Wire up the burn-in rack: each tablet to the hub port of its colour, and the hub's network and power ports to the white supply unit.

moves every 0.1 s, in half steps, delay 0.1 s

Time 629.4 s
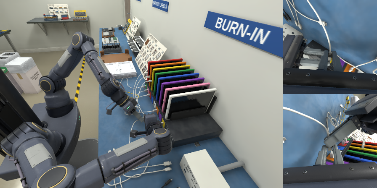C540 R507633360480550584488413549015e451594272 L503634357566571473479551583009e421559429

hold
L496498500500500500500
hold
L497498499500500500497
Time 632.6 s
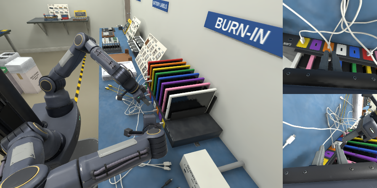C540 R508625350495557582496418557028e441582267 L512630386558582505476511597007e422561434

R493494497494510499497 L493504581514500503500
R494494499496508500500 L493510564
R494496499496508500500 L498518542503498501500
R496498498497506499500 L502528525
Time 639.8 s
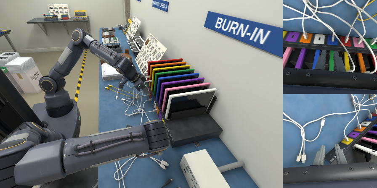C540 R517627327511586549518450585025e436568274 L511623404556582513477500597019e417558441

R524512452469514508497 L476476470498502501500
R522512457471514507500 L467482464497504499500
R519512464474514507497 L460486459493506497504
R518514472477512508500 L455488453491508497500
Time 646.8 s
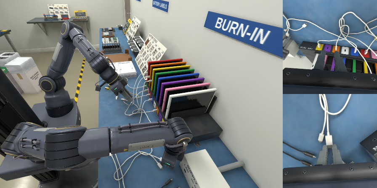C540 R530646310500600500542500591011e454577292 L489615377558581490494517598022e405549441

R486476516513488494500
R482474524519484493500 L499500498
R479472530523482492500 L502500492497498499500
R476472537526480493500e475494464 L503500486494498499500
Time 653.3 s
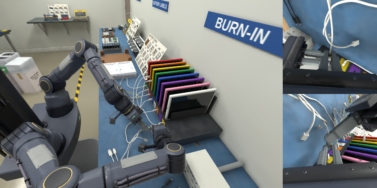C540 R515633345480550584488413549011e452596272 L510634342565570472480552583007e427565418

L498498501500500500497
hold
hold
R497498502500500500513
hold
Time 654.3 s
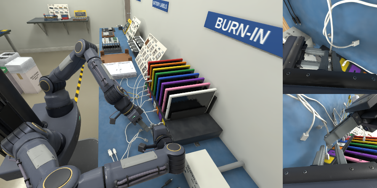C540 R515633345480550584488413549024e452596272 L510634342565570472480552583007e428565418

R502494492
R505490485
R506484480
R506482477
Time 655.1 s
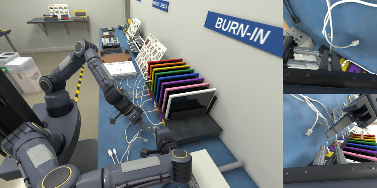C540 R517628337481551584488414549024e452595272 L510634342565570472480551583007e428565418

R499486479494516499500e476486477 L516494540519500504500
R495486482493516497500 L522494553526500507500
R494488480493520500500 L524494563533500510500
R493486481493522500504 L524494568536500508500
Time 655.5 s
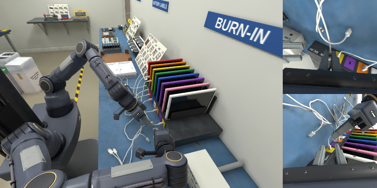C540 R517626333491554584494416554024e447592268 L514633351563576484478537590007e428566419

R493488481492522498500 L521496562533500507500
R494490483492520498500 L518498555528498506500
R492490484493518500500 L514504544522498505500
R491490487494516502497 L509516537519500504500
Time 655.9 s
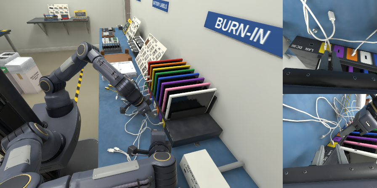C540 R516624329504559581502419559028e438584264 L519633364558581502476515596007e430568417

R494490490496514500500 L507526533519500504500
R494494494497510499500 L507528529516500502500e517520496
R497496495497506499500 L505530518508500502500
L506530513506500501500
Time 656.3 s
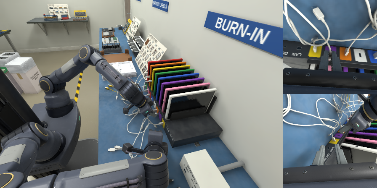C540 R515622326511562578509421561025e432578262 L521639370556582512476502597007e433572416

L504528507
L503522501
L501516502
L499510503
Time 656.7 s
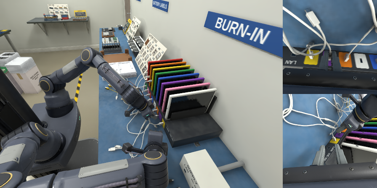C540 R515622326512562578509421561025e432578262 L522644371555582513476500597007e434574415

L499504503
L498500501
hold
hold
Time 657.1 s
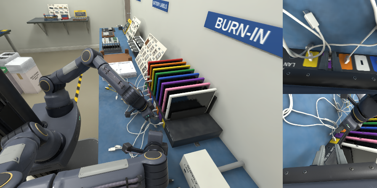C540 R515622326512562578509421561025e432578262 L522645371556582513476500597007e435575415

hold
hold
hold
L501496502
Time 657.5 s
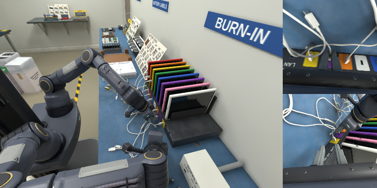C540 R515622326512562578509421561025e432578262 L522645371556582513476500597007e435575415

L504496502
L503498501
L503498501
L501498502
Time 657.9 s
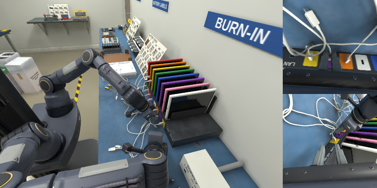C540 R515622326512562578509421561025e432578262 L523645371555582513476500597007e435576415

L501498502
hold
L502498503
L503498505
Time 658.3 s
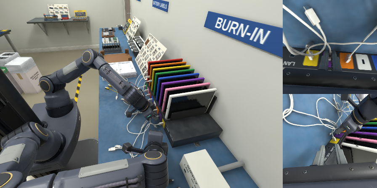C540 R515622326512562578509421561025e432578262 L524645371556582513476500597007e435576414

L505500504
L505498504
L507498503
L507498503499500498500
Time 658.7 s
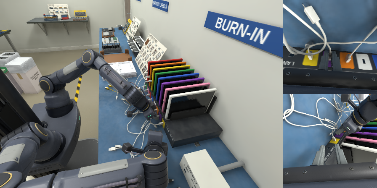C540 R515622326512562578509421561025e432578262 L525645371555582513476500597007e435577414

L508498505
L509498503
L510498505
L510498505
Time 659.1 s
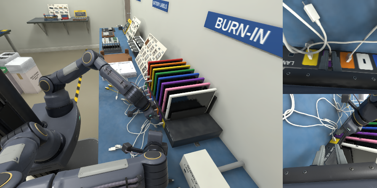C540 R515622326512562578508421561025e432578262 L525645371555582513476500597007e436577414

L510498505
hold
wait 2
L502498503
L499498503
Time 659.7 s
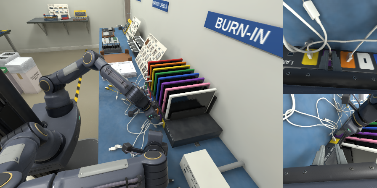C540 R515622326512562578509421561025e432578262 L526645372555582513476500597007e436578414

L498498501
L496498500
hold
hold
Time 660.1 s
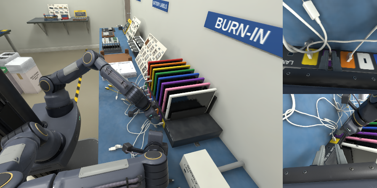C540 R515622326512562578509421561025e432578262 L526645372556582513476501597007e436577414

hold
hold
L497498499500500500512
hold
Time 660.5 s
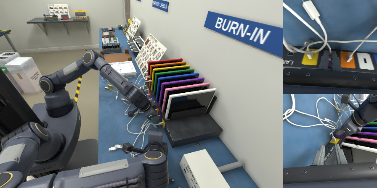C540 R515622326512562578509421561025e432578262 L526645372556582513476501597007e436577414

hold
hold
hold
hold
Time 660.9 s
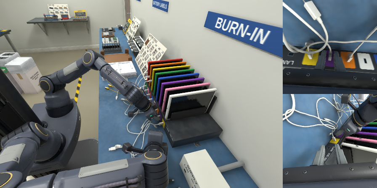C540 R515622326512562578509421561025e432578262 L526645371556582513476500597019e436577414

hold
L497490502
R496498500498498501500 L494482502
R493498500496494500500 L493472500
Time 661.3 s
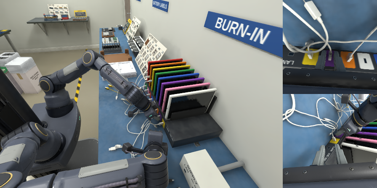C540 R515622326512562578509421561025e432578262 L526645371556582513476500597019e436577414

R492498498493492500500 L490466499
R491496497493490500500 L490460499
R489496498491488501500 L488460500
R488496496488486500500 L488458500
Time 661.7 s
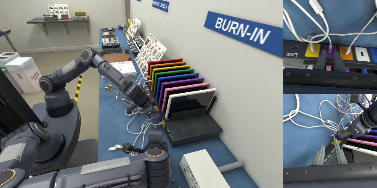C540 R514622326507565576505424565025e433577264 L524638371556582513476501597019e434574414

R485496495488482500500 L487454501
R485494495488480500500 L486452504
R487496494486480500500 L485452510
R484496494484478498500 L483452511
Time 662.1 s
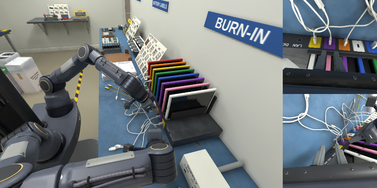C540 R511622324498571570497430571025e436577266 L522629371556582513476501597019e431570415

R483496492484476498503 L481454512e489484516
R481496493483474496500 L480462510
R481496493483474496500 L480468513
R480496491482472495500e512500516 L477476512
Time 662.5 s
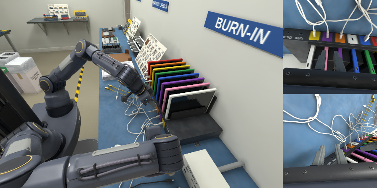C540 R508621323487579560483438577025e439575270 L519620373556582513476501597019e428565419

R480496491482472495497 L474482512500502500500
R478496492484470494500 L469486518498504501500
R478494492484470494500 L463486524497506499500
R477494494483470492500 L456488531494508499500
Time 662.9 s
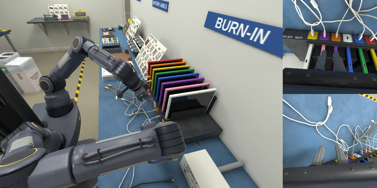C540 R505621320479586547464449578025e441574273 L514616376556582512478501598019e424561423

R478496492485470491497 L452492533494512499504
R480496494487470491500 L447492536496514500500
R480496494489468490500 L442490540496516500500
R480496494489468490500 L440488543493516500500
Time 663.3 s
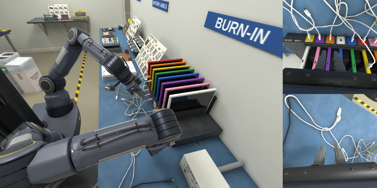C540 R500620318476592530442461571022e440570276 L502614384557582503487505599022e411553438

R478498492489470490500 L438488544493516500500
R480498494492472491500 L440490543493518500500
R482498495492472491500e492494495 L442492542493518500500
R483498496495472492500 L443492541493518500500
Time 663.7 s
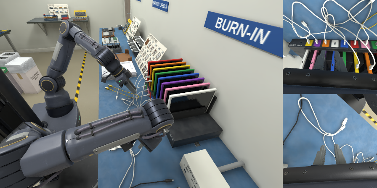C540 R496620317477596518425471559022e437568276 L490611393558581492500510600023e396548450

R482498497496472493500 L447494539492518503503e434494542
R480500499496472493500 L448496538494516502500
R480500499496470493500 L452496536494514502500
R478498500496470493500 L461496528496512500500
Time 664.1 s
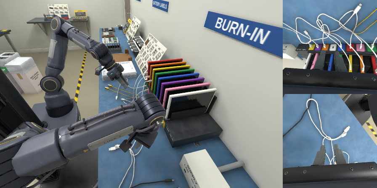C540 R493620316479597511413476544022e435566275 L480611400556581482511514598023e384546456

R479500501497468492500 L469498525496510500503
R479502504498468494500 L477498520497506502496
R477502505498468494500 L486498511498504501500
R476504503498466494500 L493498504
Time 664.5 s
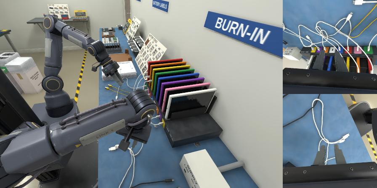C540 R489621316482598504404482523022e432564275 L473610406554581475518518597026e375545458

R477504505500464493500
R477504505500464493500e484496489
R477506508500464493500
R477508508500464493500
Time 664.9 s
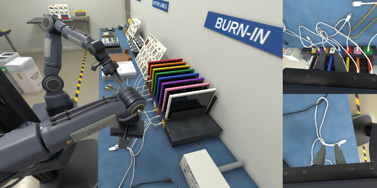C540 R484622318488599499401488494022e427562272 L472610406553581474519518596022e374545458

R477506508501464494500
R475506509501464494500
R478506510501464494500
R478506510501464494500e488502489
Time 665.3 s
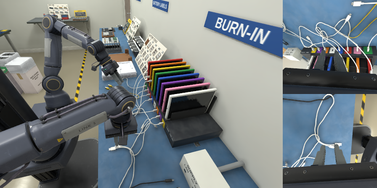C540 R480624319492600497405492471022e424561272 L472610406553581474519518596022e374545458

R477508508502464496500
R477508508502464496500
R478508507502464496500
R479508509503466498500
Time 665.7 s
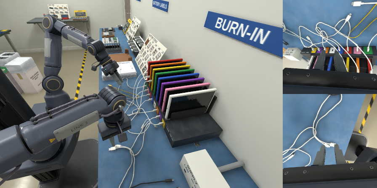C540 R475625321496600497416495446022e421561269 L473610406553581474519518596022e374545458

R481508507503466498500
R482508509503466498500
R484508508503468498500
R485510507502470499500
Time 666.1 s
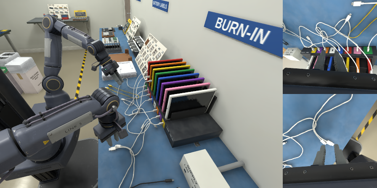C540 R472627323499600498433498426022e419562267 L472610406553581474519518596022e374545458

R487510506502470499500e506518487
R487510506502472499500
R489508505502474499500
R490508506500474500500
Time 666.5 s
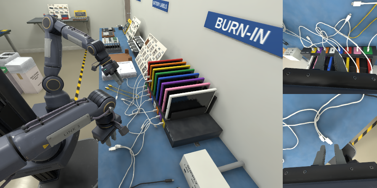C540 R469630324500600500451500413022e419565264 L473610406553581474519518596022e374545458

R492510505500474500500
R492512505500472500500
R491514504500472500500
R491516504500474500500
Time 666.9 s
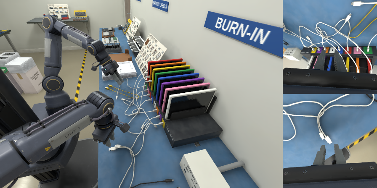C540 R468632325500600500469500405022e421567263 L473610406553581474519518596022e374545458

R492516503500474500500
R493518504500474500500
R493516504500476500500
R494516502500478500500e513520491
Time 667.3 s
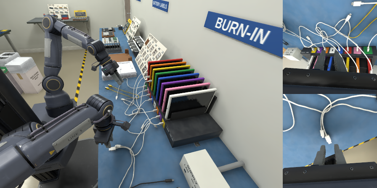C540 R466636326500600500489500401022e423571261 L472610406553581474519518596022e374545458

R496516500499480498500
R495514503500482500500
R495510503500486500500
R496506500500490500500
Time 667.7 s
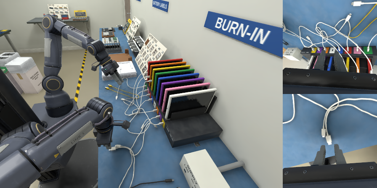C540 R465640326500600500504500400022e425574260 L473610406554581474519518596022e374545458

R497504499500494500500
hold
hold
R498498501
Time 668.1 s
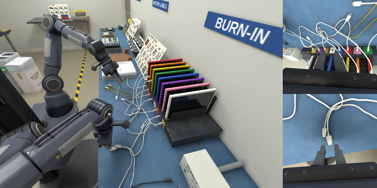C540 R465641326500600500509500400022e426575259 L472610406553581474519518596022e374545458

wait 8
R497500499
hold
hold
hold
R497512499500494500500
R497526499502488499500
R497532499502488499500
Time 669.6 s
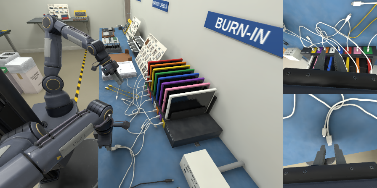C540 R465643326500600500512500401022e426576259 L472610406553581474519518596022e374545458

R497530499500492500500
R496524500
R497516499
R497510499
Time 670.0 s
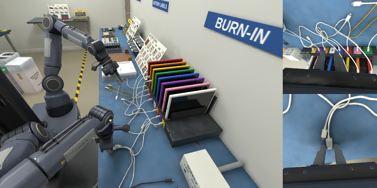C540 R465649326500600500517500402022e428579258 L473610406553581474519518596022e374545458

R498508501
hold
hold
R498498501499498498497
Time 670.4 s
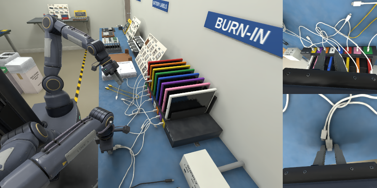C540 R465651326500600500517500401022e428580258 L473610406553581474519518596022e374545458

hold
R497498499500500500500
R497498499500500500497
R498498501500500500497
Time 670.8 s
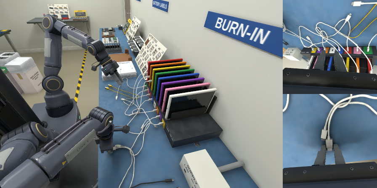C540 R465651326500600500518500402018e428580258 L473610406553581474519518596022e374545458

R498498501
R498498501500500500497
hold
hold
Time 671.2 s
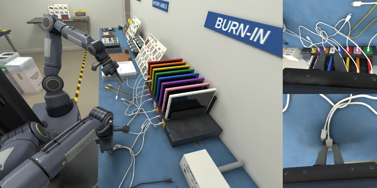C540 R465651326500600500518500402016e428580258 L473610406553581474519518596022e374545458

R499500498500500500497
hold
hold
R498498501
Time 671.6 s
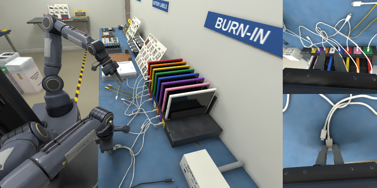C540 R465651326500600500518500402015e428580258 L472610406553581474519518596022e374545458

hold
R497492499500504500500e499502498
R496486500500508500500
R497482502500510500500
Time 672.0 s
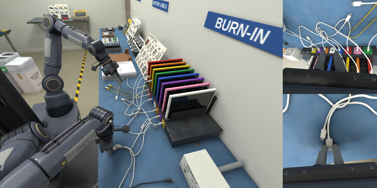C540 R465650326500600500516500401015e428580258 L473610406553581474519518596022e374545458

R498478501500512500500 L497498502
R498478501500514500500
R497480499500516500500
R498486501500518500500
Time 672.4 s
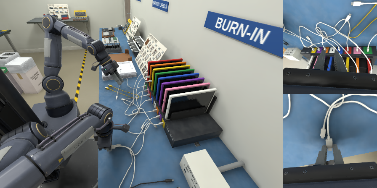C540 R464646326500600500507500400015e427577259 L472610406553581474519518596022e374545458

R499488503499518498500
R499488503499518498500
R499490503500520500500
R500490504498520501500
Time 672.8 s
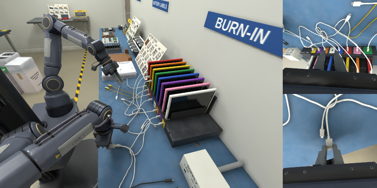C540 R465643327500600500493500400015e425574260 L472610406553581474519518596022e374545458

R503490508498522501500
R503490508497524499500
R503490508497524499500e508492512
R504490509497524499500
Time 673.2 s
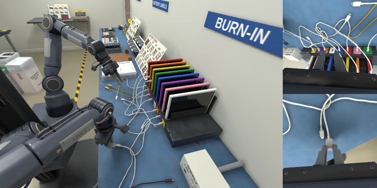C540 R465642328500600498476498403015e426571262 L472610406553581474519518596022e374545458

R504492509498526501500
R504492509498528501500
R504492509497526502500
R505492511497528502500
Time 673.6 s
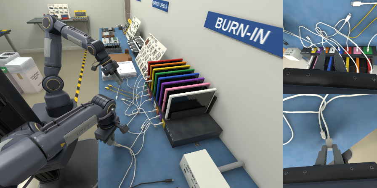C540 R467640330498600497458496410015e427569265 L472610406553581474519518596022e374545458

R506492513496528500500
R505492511496528500500
R505492511497530502500
R506494510498530504500
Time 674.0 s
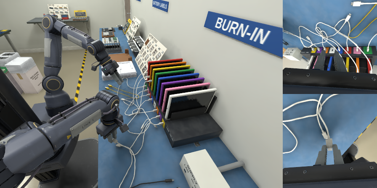C540 R468638333496600494437493423015e430566271 L472610406554581474519518596022e374545458

R508494512497530502500
R508494512497530502500
R506492513498528504500e518504513
R506492513498530504500
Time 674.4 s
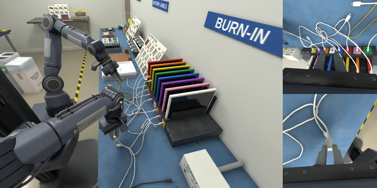C540 R470637335492599493422489438015e433566274 L472610406554581474519518596022e374545458

R505494511498530504500
R506494513498528504500
R506494513498528504500
R506494513498528504500
